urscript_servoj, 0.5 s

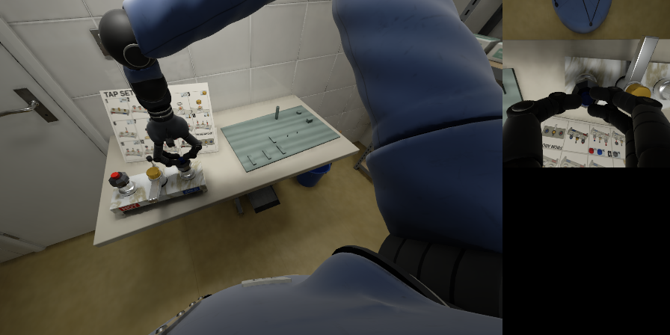R joints 118 12 -107 117 -68 19 101, 591 95 144, 0 1 -100, -5 100 1, 9, tips 0 -18 157, 15 14 160, -15 13 160. Torso joints 580. Base. Camera 130 -25 591, 62 -18 -77, -28 -96 0
servoj([2.0559, 0.2162, -1.8663, 2.0371, -1.1792, 0.3380, 1.7701])
rq_move(240)
set_thumb([0.000, -0.018, 0.157])
set_index([0.015, 0.014, 0.160])
set_middle([-0.015, 0.013, 0.160])
set_torso([0.580])
set_base([0.000, 0.000, 0.0000])

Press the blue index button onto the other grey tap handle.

servoj([2.0560, 0.2140, -1.8670, 2.0349, -1.1803, 0.3390, 1.7699])
rq_move(229)
set_thumb([0.000, -0.022, 0.158])
set_index([0.015, 0.018, 0.160])
set_middle([-0.015, 0.017, 0.160])
